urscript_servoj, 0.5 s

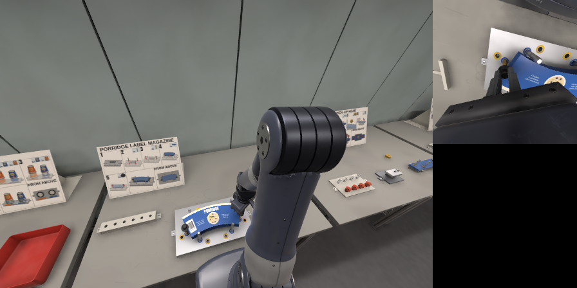R joints 13 21 128 1 31 -43, 307 -57 965, 0 0 -100, -49 87 0, 16. Torso joints 586. Base. Head -14 39. Camera 23 132 1623, 75 -19 -63, -25 -97 0
servoj([0.2338, 0.3734, 2.2261, 0.0098, 0.5388, -0.7563])
rq_move(217)
set_torso([0.586])
set_base([0.000, 0.000, 0.0000])
set_head([-0.2498, 0.6799])

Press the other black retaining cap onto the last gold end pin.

servoj([0.2278, 0.3822, 2.2295, -0.0078, 0.5245, -0.7354])
rq_move(142)
set_base([0.000, 0.000, -0.0001])
